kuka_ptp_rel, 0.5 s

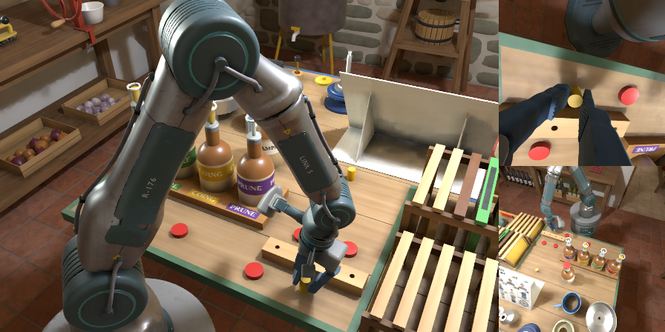R joints 66 25 130 17 33 -53, 216 -322 40, 10 18 -98, 47 86 21, 20. Torso joints 89. Base. Camera -410 -293 829, 79 9 -61, 8 -100 -4

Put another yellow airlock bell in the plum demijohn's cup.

PTP_REL {A1 -0.06, A2 -3.61, A3 -0.69, A4 -1.80, A5 4.17, A6 2.24}
GRIP(14.8)
